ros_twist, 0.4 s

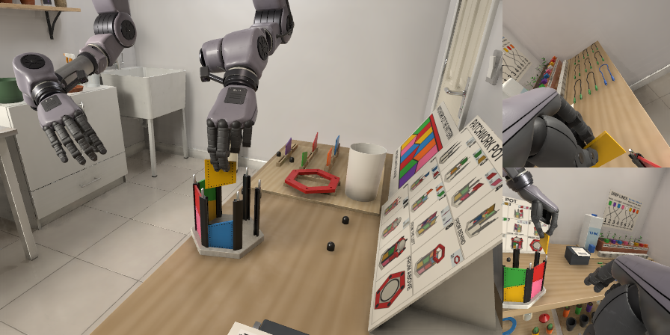R 349 12 182, -16 43 -89, 63 73 24, 96, tips 15 -12 123, 26 105 124, 5 106 125, -16 106 122, -40 102 103. L 342 308 201, 9 0 -100, -98 -20 -9, 0, tips 15 -40 124, 21 -54 125, 5 -53 125, -12 -43 56, -28 -40 51. Base. Camera 828 564 426, -85 -35 -39, -39 92 2

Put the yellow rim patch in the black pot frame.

right_twist: {linear: {x: 0.000, y: 0.000, z: 0.000}, angular: {x: 0.00, y: 0.00, z: 0.00}}
right_gripper: {position: 0.096}
right_thumb: {thumb_x: 0.000, thumb_y: 0.000, thumb_z: 0.000}
right_index: {index_x: 0.000, index_y: 0.000, index_z: 0.000}
right_middle: {middle_x: 0.000, middle_y: 0.000, middle_z: 0.000}
right_ring: {ring_x: 0.000, ring_y: 0.000, ring_z: 0.000}
right_little: {little_x: 0.000, little_y: 0.000, little_z: 0.000}
left_twist: {linear: {x: 0.001, y: -0.001, z: -0.024}, angular: {x: 0.00, y: 0.00, z: 0.00}}
left_gripper: {position: 0.000}
left_thumb: {thumb_x: 0.000, thumb_y: 0.000, thumb_z: 0.000}
left_index: {index_x: 0.000, index_y: 0.000, index_z: 0.000}
left_middle: {middle_x: 0.000, middle_y: 0.000, middle_z: 0.000}
left_ring: {ring_x: 0.000, ring_y: 0.000, ring_z: 0.000}
left_little: {little_x: 0.000, little_y: 0.000, little_z: 0.000}
cmd_vel: {linear: {x: 0.000, y: 0.000}, angular: {z: 0.000}}
